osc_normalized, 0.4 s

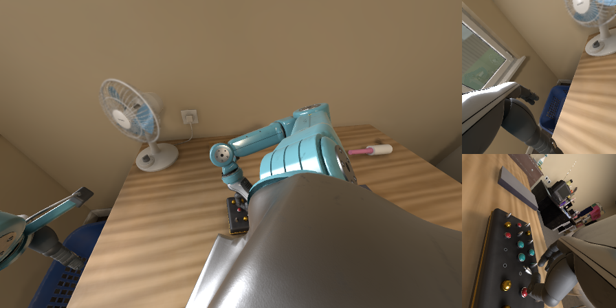R 166 -336 73, -3 18 -98, -98 21 7, 7, tips 18 31 107, 18 63 108, 6 43 74. L 471 -43 225, 0 0 -100, -100 0 0, 96, tips 15 12 123, 21 -106 124, 4 -106 125. Base. Head -68 42. Camera 123 -77 562, 28 -69 -67, -93 -38 0

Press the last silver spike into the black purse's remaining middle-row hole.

[-0.004, 0.002, 0.000, 0.004, -0.004, 0.078, 0.85, 0.000, 0.000, 0.000, 0.000, 0.000, 0.000, 0.000, 0.000, 0.000, 0.000, 0.000, 0.000, 0.000, 0.000, 0.000, -1.00, 0.000, 0.000, 0.000, 0.000, 0.000, 0.000, 0.000, 0.000, 0.000, 0.000, 0.000, 0.000, 0.000, 0.000]
